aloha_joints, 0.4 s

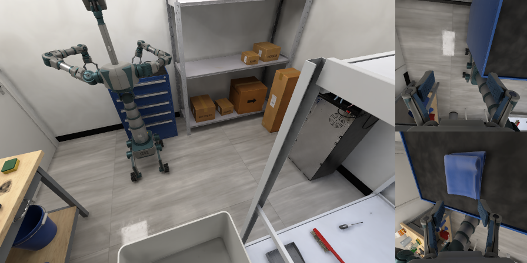R joints 85 46 -63 101 -75 88 -124, 491 -136 1096, 1 48 -88, 1 -88 -48, 65. L joints 138 57 -125 109 -68 86 -133, 446 306 1104, 4 0 -100, 5 -100 0, 96. Torso joints 357. Base. Camera -1567 -236 1785, 72 -20 -67, -30 -95 -3
[2.416, 0.991, -2.180, 1.904, -1.189, 1.504, -2.320, 1.00, 1.489, 0.800, -1.094, 1.764, -1.309, 1.542, -2.158, 0.68, 0.357, 0.000, 0.000, 0.000]

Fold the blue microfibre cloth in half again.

[2.416, 0.992, -2.180, 1.904, -1.189, 1.504, -2.321, 1.00, 1.645, 0.675, -1.184, 1.762, -1.392, 1.748, -2.023, 0.88, 0.357, 0.000, 0.000, 0.000]
